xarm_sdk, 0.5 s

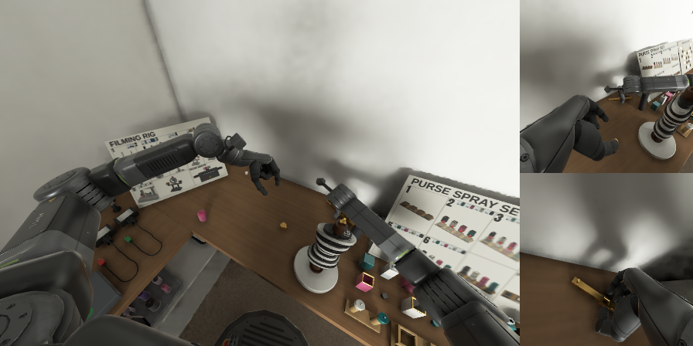R 578 -196 761, 0 0 -100, 72 -70 0, 14, tips 17 27 107, 17 67 107, 6 44 74, -10 40 66, -21 39 60. L 434 85 1011, -28 -47 -84, -86 52 0, 23, tips 15 -21 125, 15 -73 126, 6 -43 74, -10 -40 66, -21 -39 60. Base. Head 15 42. Camera 91 23 1397, 70 19 -69, 26 -97 -1
right.set_servo_cartesian([578.4, -196.4, 760.6, -180.0, 0.3, 45.7])
right.set_gripper_position(123)
right.move_thumb(16.8, 26.6, 106.6)
right.move_index(17.4, 67.3, 107.4)
right.move_middle(6.3, 43.8, 74.3)
right.move_ring(-9.9, 40.0, 66.4)
right.move_little(-21.3, 39.1, 59.8)
left.set_servo_cartesian([434.3, 85.1, 1010.8, -180.0, -33.0, -121.1])
left.set_gripper_position(200)
left.move_thumb(15.3, -20.6, 124.8)
left.move_index(15.0, -73.0, 125.6)
left.move_middle(6.4, -43.3, 74.2)
left.move_ring(-10.0, -40.3, 66.0)
left.move_little(-21.0, -38.8, 59.6)
base.move(0.0, 0.0, 0.0)
head.move(15.1, 41.5)

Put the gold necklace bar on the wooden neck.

right.set_servo_cartesian([577.3, -195.8, 753.3, -180.1, 0.0, 45.8])
right.set_gripper_position(66)
right.move_thumb(17.7, 31.9, 106.2)
right.move_index(17.4, 63.3, 108.0)
right.move_middle(6.5, 43.9, 74.0)
right.move_ring(-9.9, 40.1, 65.9)
right.move_little(-21.3, 39.1, 59.3)
left.set_servo_cartesian([434.0, 85.1, 1011.0, -180.0, -33.1, -121.1])
left.move_thumb(15.4, -20.1, 124.8)
left.move_index(15.0, -72.4, 125.6)
left.move_middle(6.4, -43.4, 74.5)
left.move_ring(-10.0, -40.2, 65.6)
left.move_little(-20.7, -38.7, 59.7)
head.move(15.2, 41.5)
